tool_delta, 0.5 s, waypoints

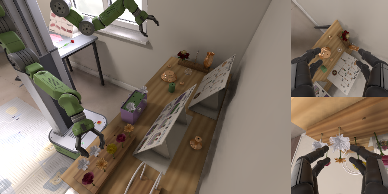R -224 674 336, 41 69 -59, 82 1 58, 52, tips 18 -34 146, 18 34 146, -18 34 146, -18 -34 146. L 50 440 1164, 64 74 18, 71 -67 21, 95, tips 18 56 147, 18 -55 147, -18 -55 147, -18 56 147. Base. Camera 1535, 1 70 71, 100 -2 0

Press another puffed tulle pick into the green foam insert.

R501500502500500500484t500510500i500490500m500490500r500510500 L501500500500500500501t500500500i500499500m500500500r500500500 B500500500
